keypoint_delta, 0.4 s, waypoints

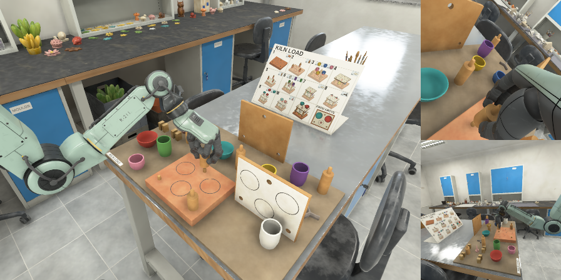R -19 532 631, 0 100 -1, 94 -1 -35, 24, tips 19 34 148, 31 78 150, 8 77 150, -14 51 67. Base. Camera 645, 0 60 80, 100 0 0

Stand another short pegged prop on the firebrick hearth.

R500511501513499497486499508t501510497i500496499m500495498r500500500 B500500500
